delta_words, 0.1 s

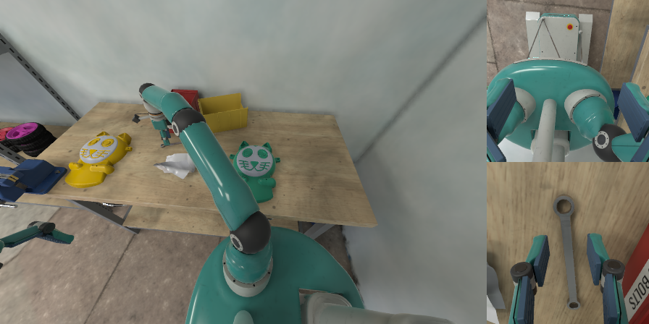R -371 556 575, -9 100 -2, -20 0 98, 38. L -300 294 10, 0 100 0, 9 0 100, 96. Camera 1498, 0 79 61, 100 0 0

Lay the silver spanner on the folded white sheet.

R right 1 down 14 away 1 ccw 2 close 3 L right 0
